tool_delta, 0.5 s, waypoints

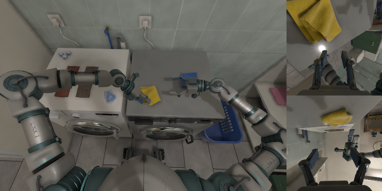R 155 572 381, -92 31 22, -23 0 -97, 90. L 8 622 311, 58 80 -13, 76 -59 -26, 43. Base. Head 2 61. Camera 1558, 0 87 49, 100 0 0

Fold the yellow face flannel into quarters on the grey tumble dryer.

R504497481477498492500 L515512503533471553500
